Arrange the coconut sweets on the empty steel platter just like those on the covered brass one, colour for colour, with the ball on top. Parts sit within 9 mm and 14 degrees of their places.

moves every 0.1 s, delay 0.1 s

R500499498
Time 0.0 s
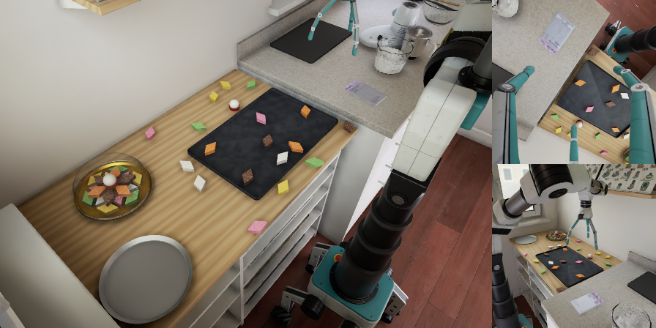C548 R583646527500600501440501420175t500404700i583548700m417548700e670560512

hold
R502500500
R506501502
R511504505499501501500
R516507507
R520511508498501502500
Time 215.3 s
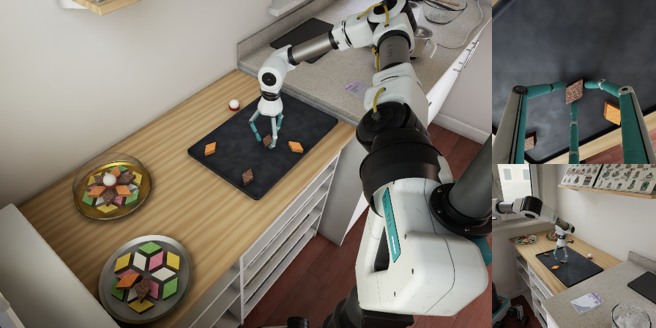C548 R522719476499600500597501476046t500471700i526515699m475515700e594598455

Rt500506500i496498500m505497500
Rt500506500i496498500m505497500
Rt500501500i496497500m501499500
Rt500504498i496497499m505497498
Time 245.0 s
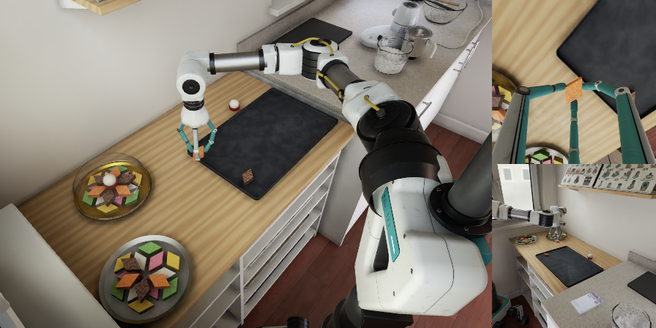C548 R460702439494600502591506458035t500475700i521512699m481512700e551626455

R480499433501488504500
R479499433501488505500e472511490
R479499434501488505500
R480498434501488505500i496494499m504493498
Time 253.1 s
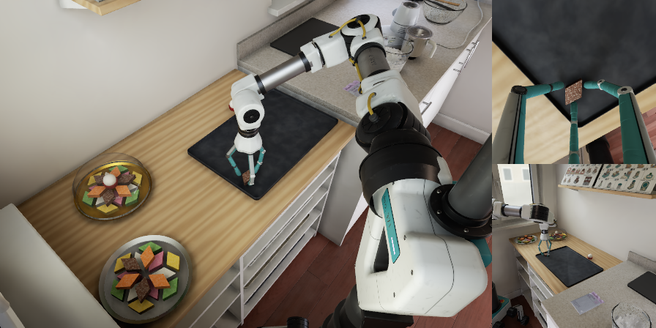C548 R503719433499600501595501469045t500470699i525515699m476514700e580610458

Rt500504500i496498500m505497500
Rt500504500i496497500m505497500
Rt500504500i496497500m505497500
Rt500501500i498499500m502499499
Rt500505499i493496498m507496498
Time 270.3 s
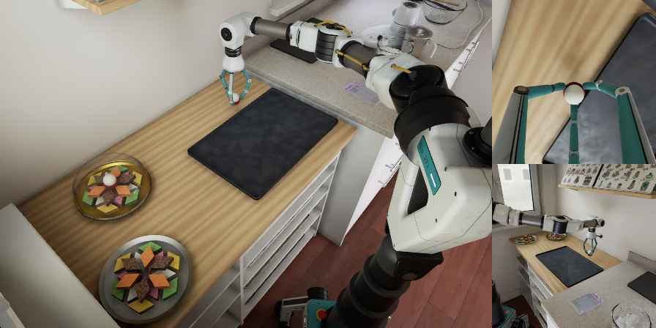C548 R490711529499600501576501435042t500473699i523513700m475514699e568628483

hold
hold
R500495495
R499492490
R496486484
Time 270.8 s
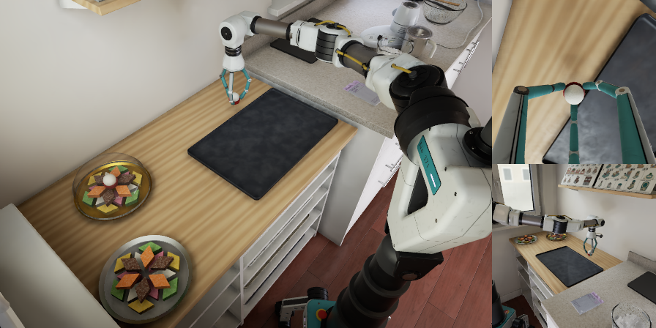C548 R490710529499600500576501435042t500473699i523513700m475514699e568627483

R495481477t500506499i490495497m508494498
R492476470
R490473463
R488476454
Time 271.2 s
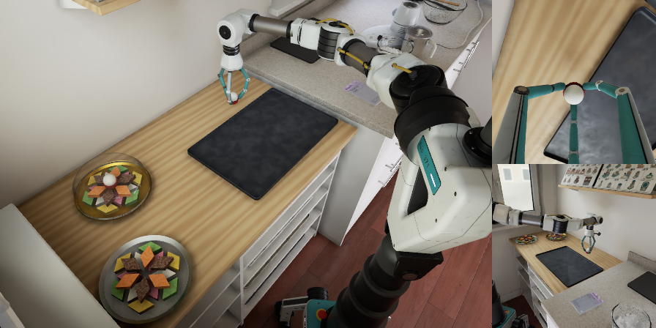C548 R488705523499600501576501435042t500473699i522513699m475514699e571626484

R486481446
R484488439e496498499
R482493434
R481496431i492495498m510496498
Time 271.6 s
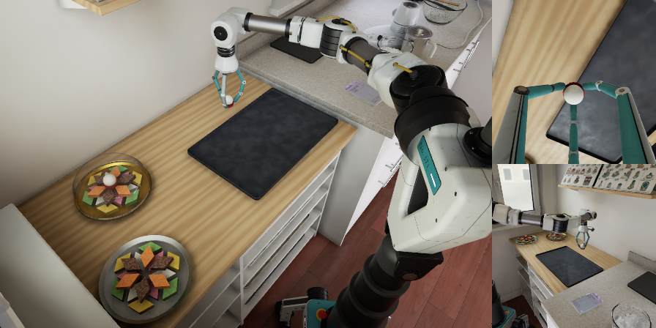C548 R483700507499600501576502435042t500473699i522513699m474514699e571624485

R480497430
R480497430
R480497431
R481497431
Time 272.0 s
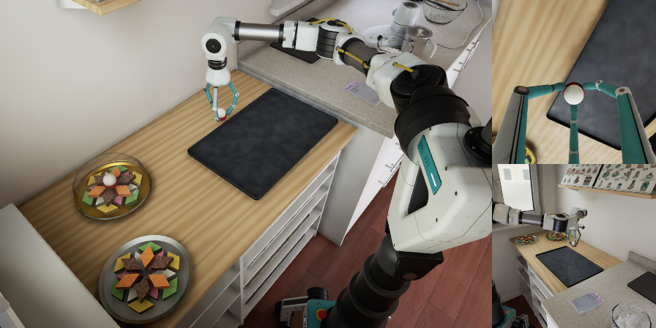C548 R477700486499600501576502435042t500473699i523513699m475514699e566626483

R481497430
R482497430
R481497430
R481498431
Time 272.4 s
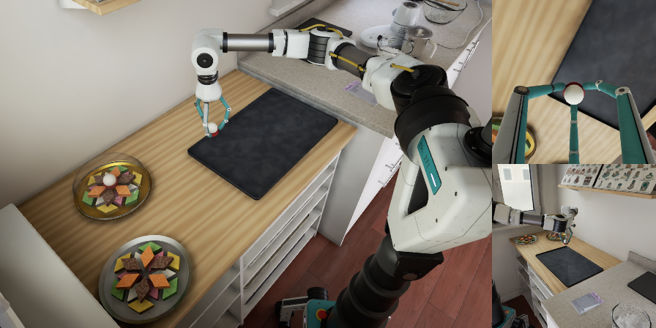C548 R471699465499600501576501435042t500473699i523513699m475514699e558630479

R481498430
R481499430
R480499430
R480499430m509494498
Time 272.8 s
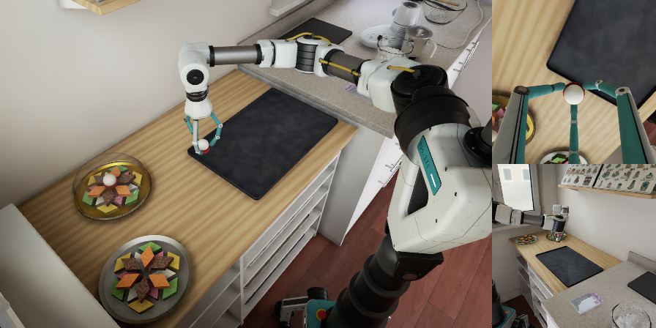C548 R464699444499600501576501434042t500473699i523513699m475514699e547633472

R480498431
R479498432
R480498432
R480498431
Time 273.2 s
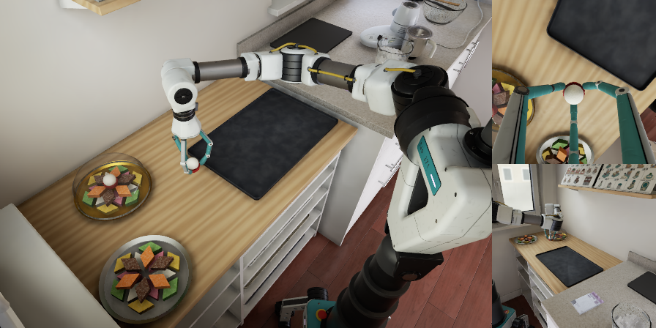C548 R458699423499600501576501435042t500473699i523513699m475514699e535636462

R479498431
R480499430
R480499430
R480499430
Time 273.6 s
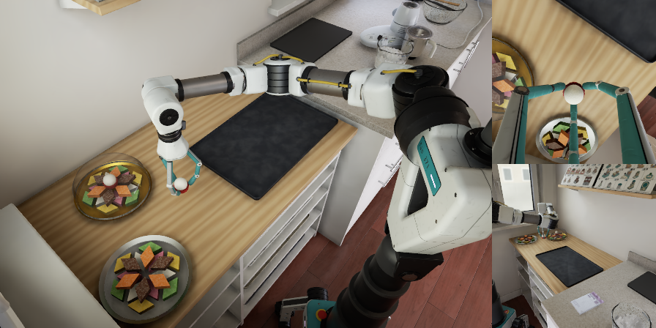C548 R451699402499600501576501435042t500473699i523513699m475514699e523637449

R480499429
R481500429
R481500428
R481499428
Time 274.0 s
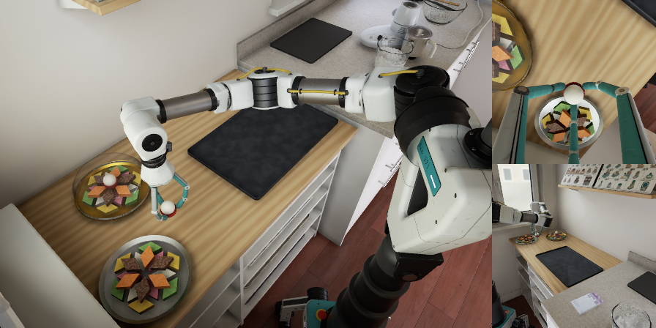C548 R444700381500600501576501434042t500473699i523513699m475514699e513637433

R482499430
R482500433
R483501438
R486505447
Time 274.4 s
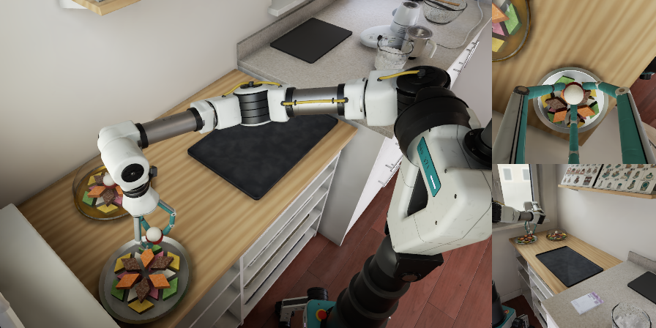C548 R438700360500600501576501434042t500473699i523513699m475514699e505635414

R488509458
R492513471
R495516482
R498516490
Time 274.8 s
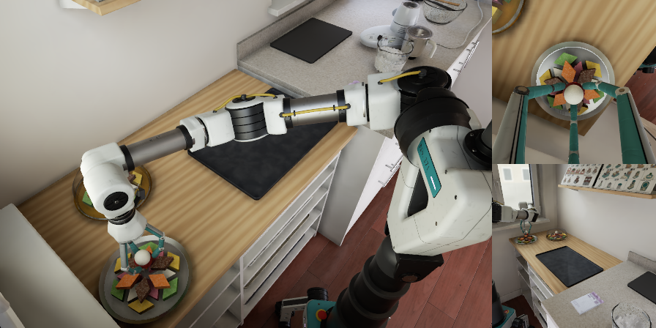C548 R434703347500600501576501435042t500473699i523513699m475514699e503634403

R500514495
R500511498
R501508499
hold
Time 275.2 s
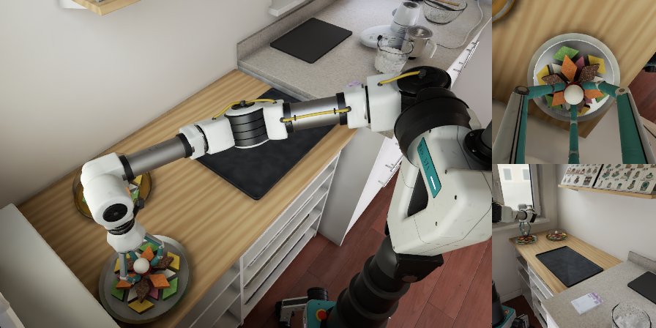C548 R433708346499600501576501434042t500473699i523513699m475514699e504636401

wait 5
R501499500
hold
R501500500
hold
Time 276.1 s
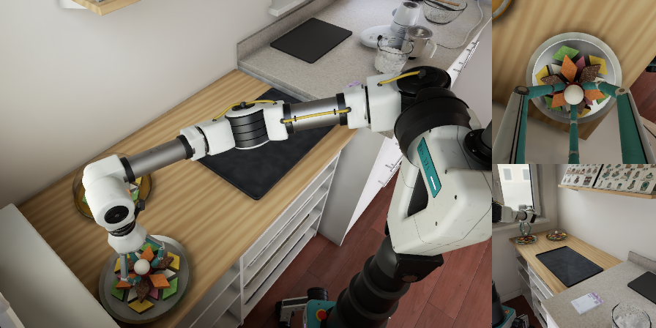C548 R433709346499600501576501435042t500473699i523513699m475514699e504636401

hold
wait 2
R501500499
R501502499
R501503499
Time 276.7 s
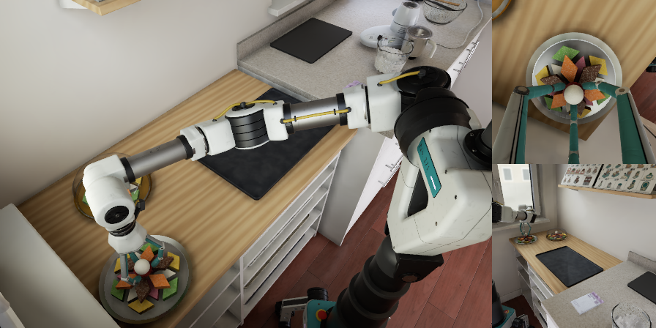C548 R433709346499600501576501435042t500473699i523513699m475514699e504637401

R501503499
R501502499
R501501499
hold
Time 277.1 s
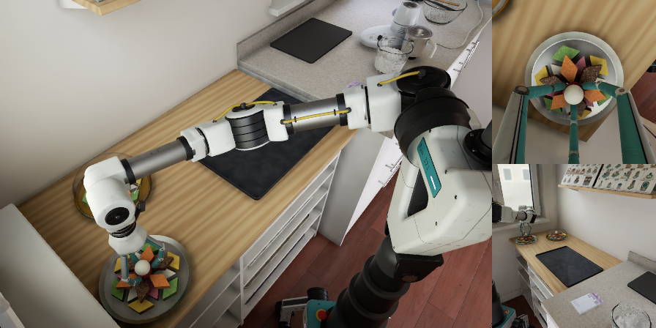C548 R433710346499600501576501435042t500473699i523513699m475514699e504637401

hold
hold
R501500499
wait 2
R501500500
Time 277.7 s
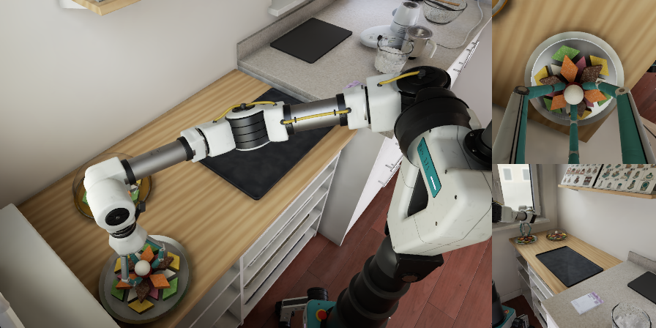C548 R433711346499600501576501435042t500473699i523513699m475514699e504637401

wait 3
Rt500505499i494497499m507496498
Rt500501500i498499500m502499500
Rt500499500i501500500m499500500
Rt500498500i501500500m499500500
Ri501501500m499501500
hold
Rt500498500i502501500m498501500
Rt500493500i507504500m494503500
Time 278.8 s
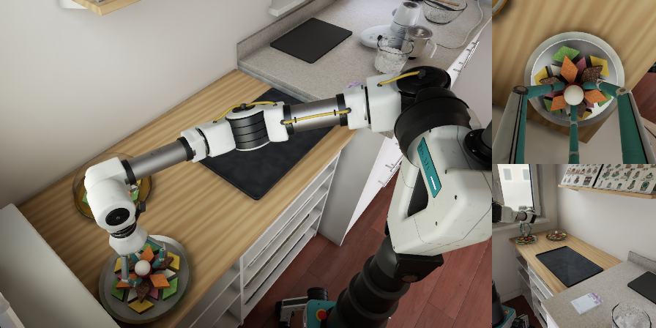C548 R433711346499600501576501435047t500471699i525515700m473516700e504637401

Rm496503500
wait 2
Rt500499500
hold
R502496499
R502492499
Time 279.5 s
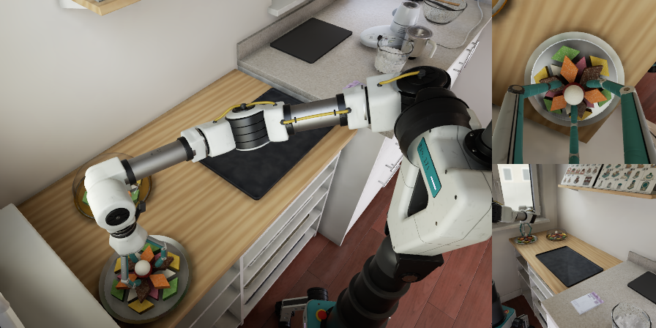C548 R433711346499600501576501435060t500464699i531518700m469518700e504637401

R502484499
R501476499t500497500i503501500m497501500
R501465499t500492500i508504500m492504500
R502458501t500487500i512507500m488507500
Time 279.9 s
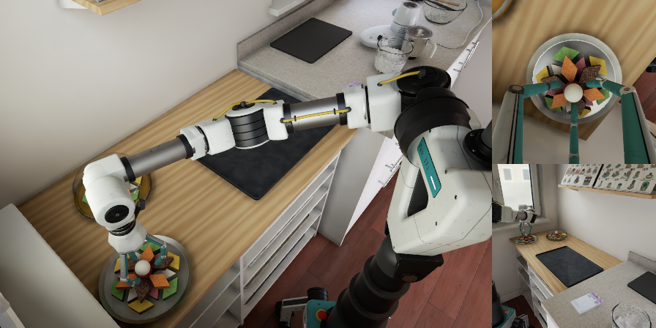C548 R433707346499600501576501435063t500461699i533519700m467519700e503635402

R510458509t500489500i510506500m490506500
R520464520
R530473532
R536480540
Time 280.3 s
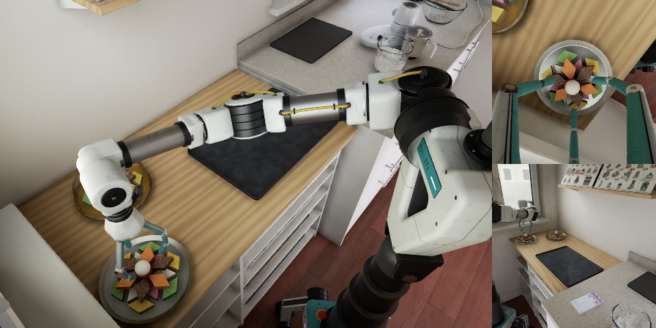C548 R436695349498600501576502434089t500449699i544525700m456525700e504632411

R541485546
R543488549
R544489550
R543490550e527498559
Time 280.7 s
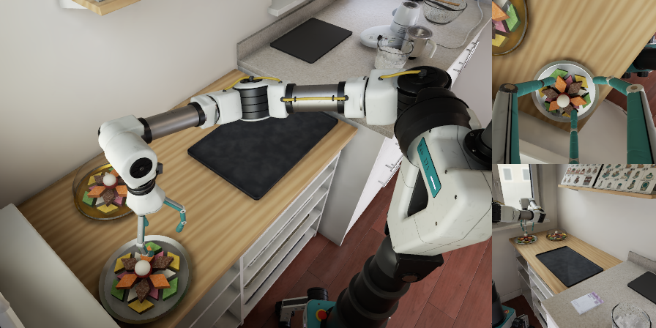C548 R448690364498600500576502435089t500449699i544525700m456526700e510634430

R542489549
R541490549
R539490545
R537491541
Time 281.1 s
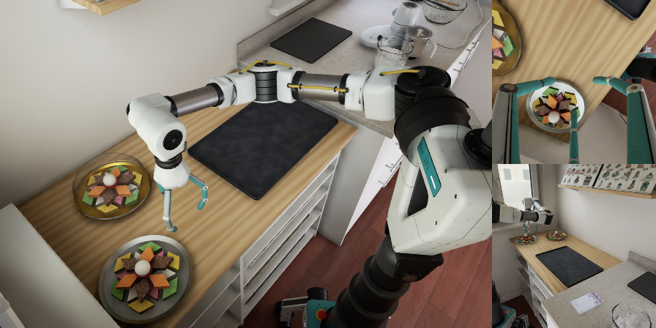C548 R461687379498600500576502435089t500449699i544525700m456526700e520633447

R531492534
R526493528
R520494522
R515495516
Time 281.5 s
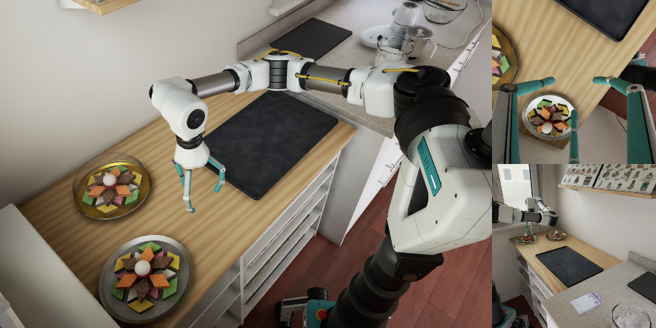C548 R470685390498600500576502435089t500449699i544525700m456526700e527632457

R510496509
hold
hold
R502499500
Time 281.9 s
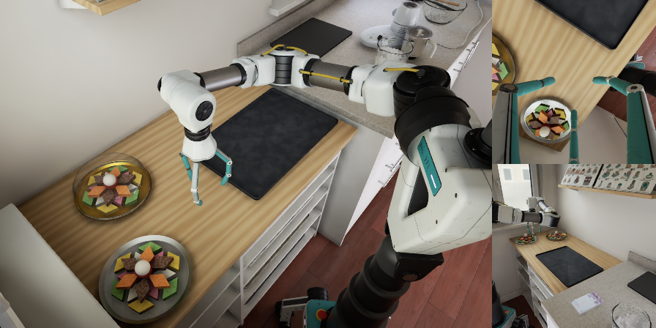C548 R473684394499600500576501435089t500449699i544525700m456526700e529632459

hold
hold
R501499499
hold
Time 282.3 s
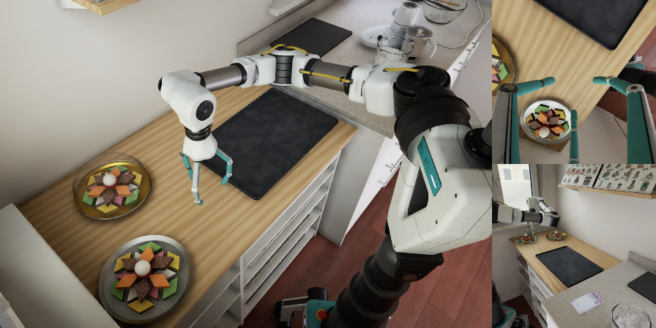C548 R473684394499600500576501435089t500449699i544525700m456526700e530632459

hold
hold
hold
hold
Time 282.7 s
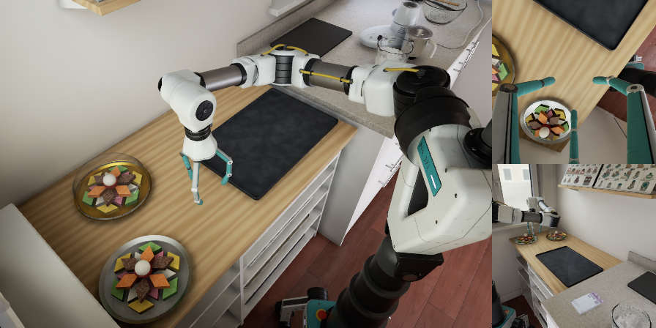C548 R473684394499600501576501435089t500449699i544525700m456526700e530632459

hold
hold
hold
hold
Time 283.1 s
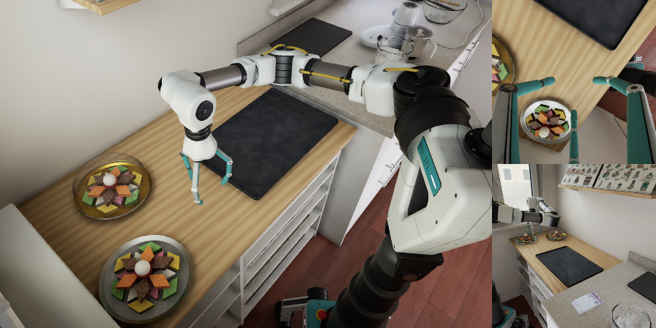C548 R473684394499600501576501435089t500449699i544525700m456526700e530632459

done
